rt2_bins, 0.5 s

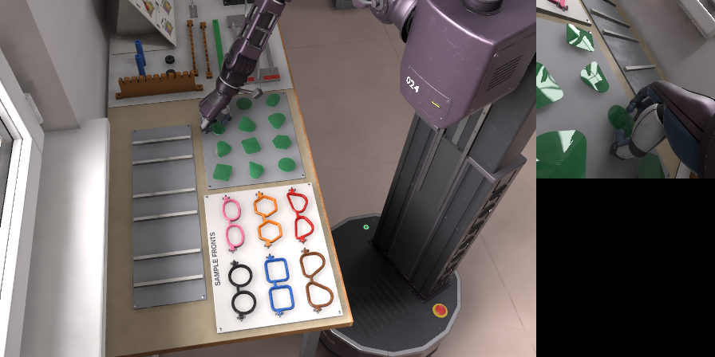R 343 -439 5, 0 0 -100, 100 6 0, 18, tips 13 17 90, 14 59 91, 6 37 58, -8 34 52, -18 33 47. Base. Camera 761 428 1119, -32 -48 -82, -83 55 1

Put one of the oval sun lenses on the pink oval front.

0 129 128 131 128 128 128 209 129 129 128 129 127 128 128 128 128 128 129 127 128 128 128 128 128 128
